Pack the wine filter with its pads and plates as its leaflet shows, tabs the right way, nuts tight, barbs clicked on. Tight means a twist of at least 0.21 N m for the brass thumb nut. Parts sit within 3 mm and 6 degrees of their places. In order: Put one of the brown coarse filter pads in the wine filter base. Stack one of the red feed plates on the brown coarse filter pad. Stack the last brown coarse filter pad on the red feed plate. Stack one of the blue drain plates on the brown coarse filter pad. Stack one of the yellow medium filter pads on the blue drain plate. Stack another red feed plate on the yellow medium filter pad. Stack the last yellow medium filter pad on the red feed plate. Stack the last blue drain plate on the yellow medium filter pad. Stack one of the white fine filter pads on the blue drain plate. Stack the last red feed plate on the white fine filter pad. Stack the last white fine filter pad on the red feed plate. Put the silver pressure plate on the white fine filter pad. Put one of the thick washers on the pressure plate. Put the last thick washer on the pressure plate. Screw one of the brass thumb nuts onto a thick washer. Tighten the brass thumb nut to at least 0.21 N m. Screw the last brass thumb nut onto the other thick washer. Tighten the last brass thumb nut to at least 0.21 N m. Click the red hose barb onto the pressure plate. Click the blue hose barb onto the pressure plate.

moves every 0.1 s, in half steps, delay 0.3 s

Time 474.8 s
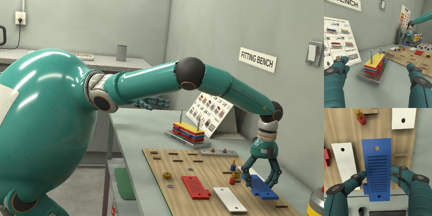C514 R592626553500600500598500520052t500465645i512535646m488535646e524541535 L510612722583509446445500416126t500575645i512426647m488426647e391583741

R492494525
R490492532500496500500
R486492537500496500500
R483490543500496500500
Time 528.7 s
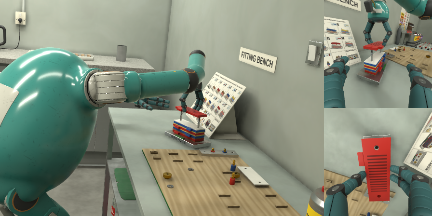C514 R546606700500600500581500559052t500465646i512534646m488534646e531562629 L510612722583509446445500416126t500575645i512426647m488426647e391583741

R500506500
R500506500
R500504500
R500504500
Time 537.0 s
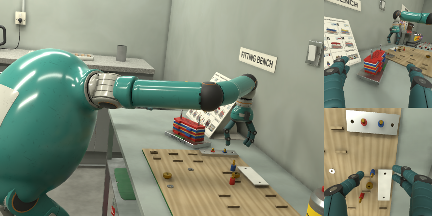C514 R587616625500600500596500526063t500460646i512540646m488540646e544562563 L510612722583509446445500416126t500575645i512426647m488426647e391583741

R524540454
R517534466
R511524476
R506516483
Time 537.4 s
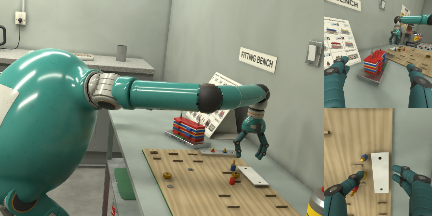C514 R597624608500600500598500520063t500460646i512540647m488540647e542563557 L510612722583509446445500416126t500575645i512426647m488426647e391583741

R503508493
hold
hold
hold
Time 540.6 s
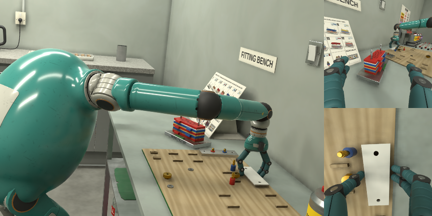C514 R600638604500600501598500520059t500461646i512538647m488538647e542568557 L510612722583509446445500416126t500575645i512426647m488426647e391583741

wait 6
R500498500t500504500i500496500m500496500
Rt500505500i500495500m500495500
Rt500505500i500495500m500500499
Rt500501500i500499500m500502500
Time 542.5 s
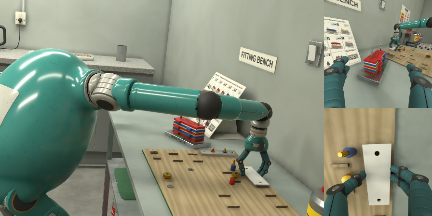C514 R600637604500600501598500521051t500465646i512534647m488534647e542567557 L510612722583509446445500416126t500575645i512426647m488426647e391583741

R499470502
R500468500
R500466500
R499466504
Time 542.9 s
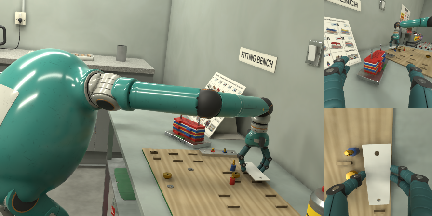C514 R600633604500600501598499521051t500465646i512534647m488534647e542566556 L510612722583509446445500416126t500575645i512426647m488426647e391583741

R495468507
R492470516499498502500
R487474523499496502500
R481482531498494499500
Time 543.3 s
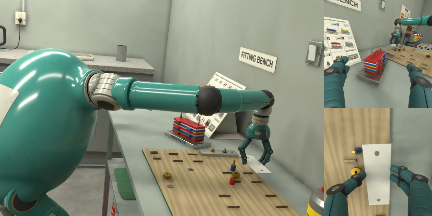C514 R600625604500600501598499520051t500465646i512534647m488534647e542563556 L510612722583509446445500416126t500575645i512426647m488426647e391583741

R478486541498494499500
R474488550500492500500
R472486556500492500500
R468484561500490500500
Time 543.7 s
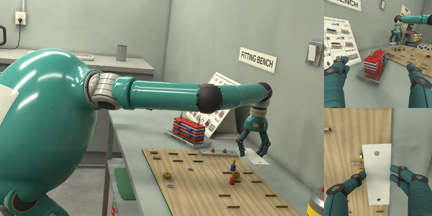C514 R597620609500600500597500523051t500465646i512534647m488534647e542562558 L510612722583509446445500416126t500575645i512426647m488426647e391583741

R466482566500490500500
R462480571499490502500e508498540
R459480574500488500500
R459480574500488500500
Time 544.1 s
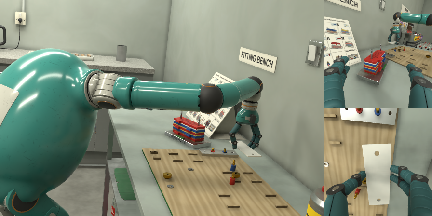C514 R591617620500600500596500529051t500465646i512534647m488534647e544563563 L510612722583509446445500416126t500575645i512426647m488426647e391583741

R459480572500488500500
R461480573500488500500
R460480575501488503500
R459478574501490503500
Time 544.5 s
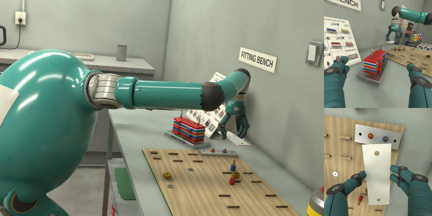C514 R582612636500600500593500537051t500465646i512534647m488534647e545563572 L510612722583509446445500416126t500575645i512426647m488426647e391584742

R457478573500490500500
R459482574501488498500
R459488574500490500500
R459492574500492500500e489494567
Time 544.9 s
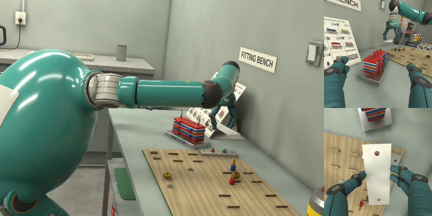C514 R573608652499600500589501545051t500465646i512534647m488534647e546564584 L510612722583509446445500416126t500575645i512426647m488426647e391584742

R457496573500492500500
R456498575500492500500
R459500574500494500500
R464498572503494499500
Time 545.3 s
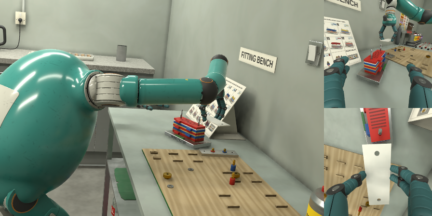C514 R564605668500600500586500551051t500465646i512534647m488534647e544564598 L510612722583509446445500416126t500575645i512426647m488426647e391584742

R465498568502494501500
R465498562500494500500
R468498556500494500500
R472498549
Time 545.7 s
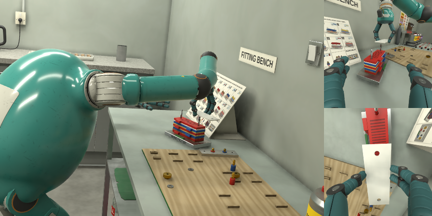C514 R555605684500600500583500556051t500465646i512534647m488534647e540564613 L510612722583509446445500416126t500575645i512426647m488426647e391584742

R476498544503496499500
R480500535
R485504527500498500500
R491510518500498500500
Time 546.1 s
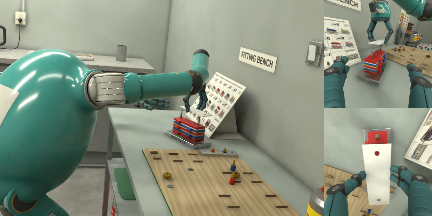C514 R548604696499600500581501559051t500465646i512534647m488534647e534563625 L510612722583509446445500416126t500575645i512426647m488426647e391584742

R494516510e495500509
R499516504
R499512502
hold
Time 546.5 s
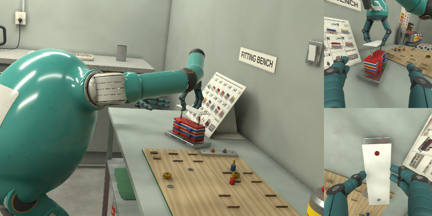C514 R545605703499600500580500561051t500465646i512534647m488534647e530563631 L510612722583509446445500416126t500575645i512426647m488426647e391583742

hold
hold
hold
hold
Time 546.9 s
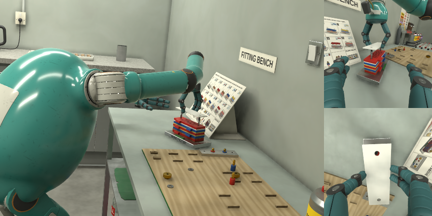C514 R545608703500600500579500561051t500465646i512534647m488534647e529563631 L510612722583509446445500416126t500575645i512426647m488426647e391583741

hold
R499500497
R497502497
R499504497
R500506500
R500506500
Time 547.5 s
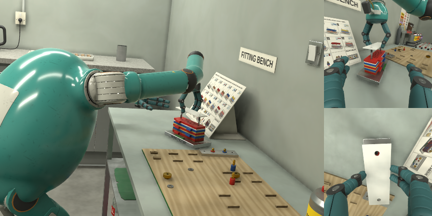C514 R545608703500600500580500561051t500465646i512534647m488534647e530563631 L510612722583509446445500416126t500575645i512426647m488426647e391583741

R498506499
R499504497
R501504498
R500504500
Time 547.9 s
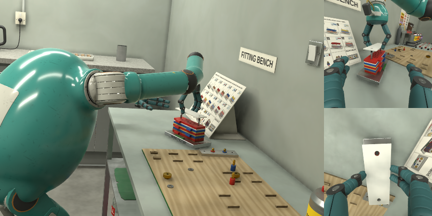C514 R544609703500600500579500561051t500465646i512534647m488534647e530564630 L510612722583509446445500416126t500575645i512426647m488426647e391583741

R500506500
R500508500
R500508500
R500508500
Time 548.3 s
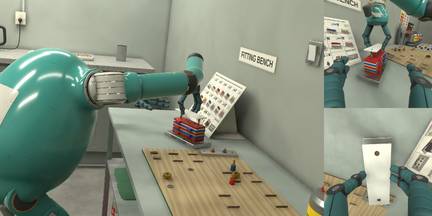C514 R544610702500600500580500561051t500465646i512534647m488534647e530565630 L510612722583509446445500416126t500575645i512426647m488426647e391583741

R500508500
R500508500
R500508500
R500508500
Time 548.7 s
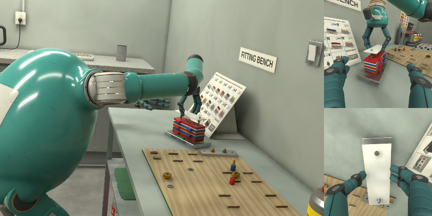C514 R544612702500600500579500561051t500465646i512534647m488534647e530566630 L510612722583509446445500416126t500575645i512426647m488426647e391583741

R500506500
R500504500
hold
hold
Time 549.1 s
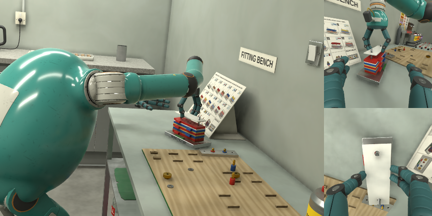C514 R544613702500600500579500561051t500465646i512534647m488534647e531566630 L510612722583509446445500416126t500575645i512426647m488426647e391583741

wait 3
R500502500
R501502503
R499504502
R500504500
R501506498
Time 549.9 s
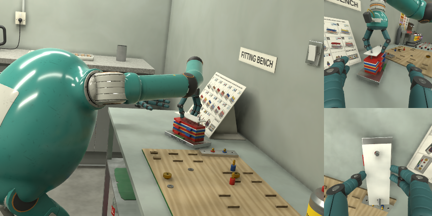C514 R544614702500600500579500561051t500465646i512534647m488534647e531567630 L510612722583509446445500416126t500575645i512426647m488426647e391583741

R500506500
R500508500
R500508500
R501508498
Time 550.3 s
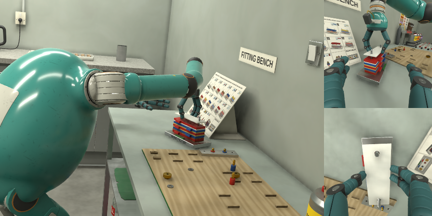C514 R544615703500600500579500561051t500465646i512534647m488534647e531567630 L510612722583509446445500416126t500575645i512426647m488426647e391583741

R500508500
R500510500
R500510500
R500510500
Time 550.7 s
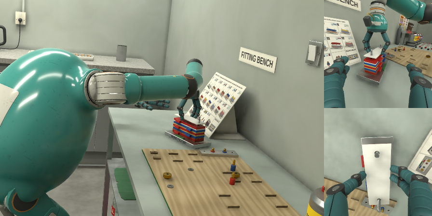C514 R544616702500600500579500561051t500465646i512534647m488534647e531568630 L510612722583509446445500416126t500575645i512426647m488426647e391583741

R500508500
R500506500
hold
R499504502
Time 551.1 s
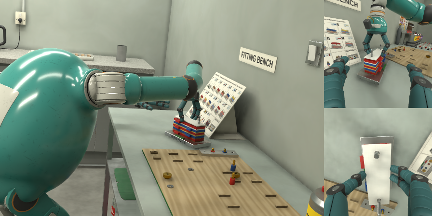C514 R544618703500600500579500561051t500465646i512534647m488534647e531569629 L510612722583509446445500416126t500575645i512426647m488426647e391583741

hold
R498502499
R498502499
hold
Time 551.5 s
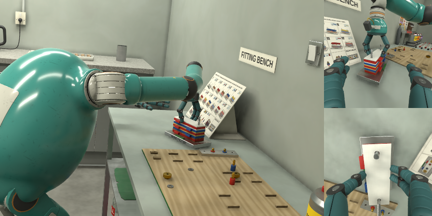C514 R544619703500600500579500561051t500465646i512534647m488534647e531570630 L510612722583509446445500416126t500575645i512426647m488426647e391583741

hold
Rt500505499i500496499m500496499
Rt500499500i500499500m500499500
Rt500498500i500501500m500502500
Rt500498500i500503500m500503500
Rt500497500i500504500m500504500
Rt500496500i500505500m500505500
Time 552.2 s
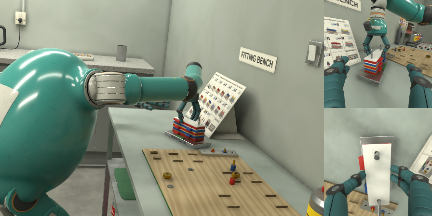C514 R544620703500600500579500561053t500464646i512535647m488534647e531570629 L510612722583509446445500416126t500575645i512426647m488426647e391583741

Rm500503500
Ri500502500m500502500
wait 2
R500492500
R500482500t500499500i500501500m500502500
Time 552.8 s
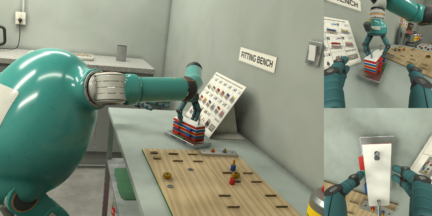C514 R544620703500600500579500561063t500460646i512540647m488539647e531570629 L510612722583509446445500416126t500575645i512426647m488426647e391583741

R500468500
R498458499t500498500i500502500m500502500
R501450498t500498500i500502500
R505448493500498500500m500501500
R511458483500490500500
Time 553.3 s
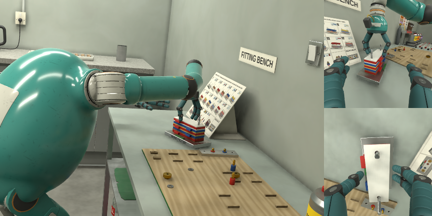C514 R544616703500600500579500561064t500459646i512540647m488540647e531568630 L510612722583509446445500416126t500575645i512426647m488426647e391583741

R520472471498480499500
R529488460498472499500e523490462
R533500448500466500500
R534504445499464502500
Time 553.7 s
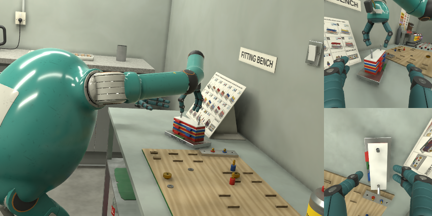C514 R545606701500600501578500563067t500457646i512542647m488541647e531563629 L510612722583509446445500416126t500575645i512426647m488426647e391583741

R534504447499466502500
R535504447500466500500
R538504446500466500500
R536506445500466500500
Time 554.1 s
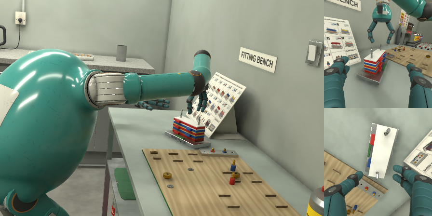C514 R552605691500600500561500580067t500457646i512542647m488541647e537563619 L510612722583509446445500416126t500575645i512426647m488426647e391583742

R534512445498466499500
R532522450498468499500
R533534453499470502500e511508455
R536550452499468502500
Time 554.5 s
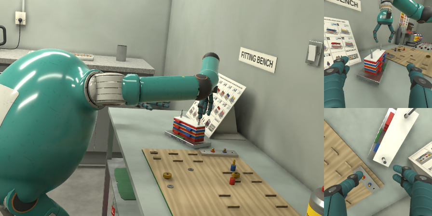C514 R560606679500600500538500592067t500457646i512542647m488541647e542564608 L510612722583509446445500416126t500575645i512426647m488426647e391583742

R537562450500466500500i500499500
R532568450500468500500
R529558453500470500500
R524548460500476500500
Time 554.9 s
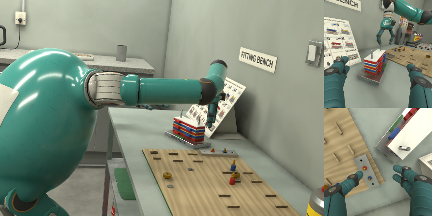C514 R567612668499600500515500599067t500457646i512542647m488542647e544566598 L510612722583509446445501416126t500575645i512426647m488426647e391583741

R520538469500482500500
R514526480500486500500
R509516488500492500500
R502508494500496500500
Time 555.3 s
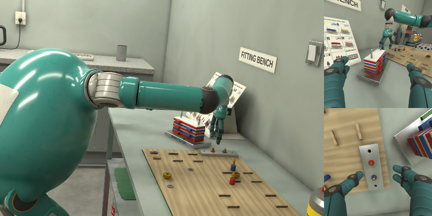C514 R573625658499600500493500600067t500457646i512541647m488542647e546571590 L510612722583509446445500416126t500575645i512426647m488426647e391583741

R501502498
hold
hold
hold
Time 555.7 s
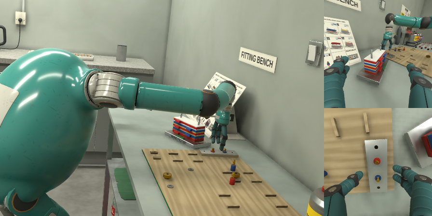C514 R575630655499600499486500599067t500457646i512541647m488542647e546573587 L510612722583509446445500416126t500575645i512426647m488426647e391583741

R500502500
R500506500
R499510497
R501510498501500498500
R501510498
R500512500
